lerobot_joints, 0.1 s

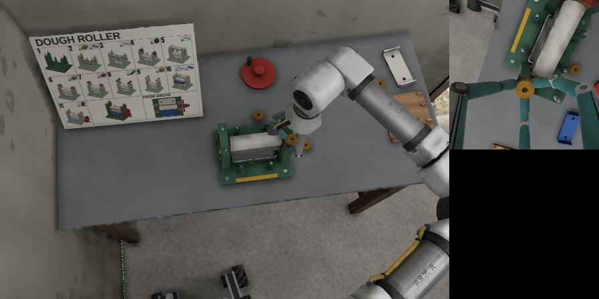R joints 86 74 -81 100 -91 94 -136, 472 -381 178, 0 0 -100, 95 -30 0, 22, tips 0 -17 198, 16 9 198, -13 9 198. Torso joints 369. Base. Camera 182 -110 1179, 30 -9 -95, -30 -95 0
{"j1.pos": 85.9, "j2.pos": 73.8, "j3.pos": -80.9, "j4.pos": 100.2, "j5.pos": -91.4, "j6.pos": 93.7, "j7.pos": -136.5, "grip.pos": 13, "thumb_x.pos": 0.0, "thumb_y.pos": -17.4, "thumb_z.pos": 198.0, "index_x.pos": 16.5, "index_y.pos": 9.0, "index_z.pos": 198.1, "middle_x.pos": -13.3, "middle_y.pos": 8.8, "middle_z.pos": 197.9, "t1.pos": 369.0, "forward.pos": 0.0, "left.pos": 0.0, "turn_left.pos": 0.0}

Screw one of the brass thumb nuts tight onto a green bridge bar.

{"j1.pos": 86.7, "j2.pos": 73.7, "j3.pos": -82.0, "j4.pos": 100.1, "j5.pos": -91.2, "j6.pos": 93.5, "j7.pos": -98.5, "grip.pos": 4, "thumb_x.pos": 1.0, "thumb_y.pos": 1.5, "thumb_z.pos": 191.8, "index_x.pos": -17.1, "index_y.pos": -8.1, "index_z.pos": 182.1, "middle_x.pos": 17.0, "middle_y.pos": -4.1, "middle_z.pos": 185.1, "t1.pos": 368.4, "forward.pos": 0.1, "left.pos": 0.0, "turn_left.pos": 0.0}
